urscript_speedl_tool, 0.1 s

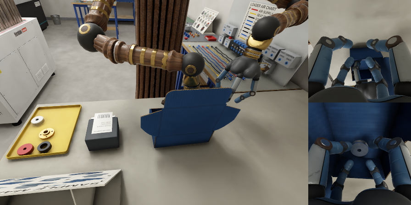R 195 494 459, 19 98 -2, 56 -9 82, 57, tips 0 -38 178, 43 -1 179, 1 38 178, -37 -1 178. L 366 393 536, -16 98 -16, 82 4 -57, 55, tips 0 37 179, 37 0 179, 0 -37 179, -37 0 179. Base. Camera 549, 4 64 76, 100 -6 0

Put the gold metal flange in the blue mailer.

speedl(in_tool([0.041, -0.021, -0.193, 0.00, 0.00, 0.00]), a=5) # right
rq_move(178) # right
set_thumb([0.000, 0.000, 0.000]) # right
set_index([0.000, 0.000, 0.000]) # right
set_middle([0.000, 0.000, 0.000]) # right
set_ring([-0.006, 0.010, 0.005]) # right
speedl(in_tool([0.000, 0.000, 0.000, 0.00, 0.00, 0.00]), a=5) # left
rq_move(184) # left
set_thumb([0.000, 0.000, 0.000]) # left
set_index([0.000, 0.000, 0.000]) # left
set_middle([0.000, 0.000, 0.000]) # left
set_ring([0.000, 0.000, 0.000]) # left
set_base([0.000, 0.000, 0.00])
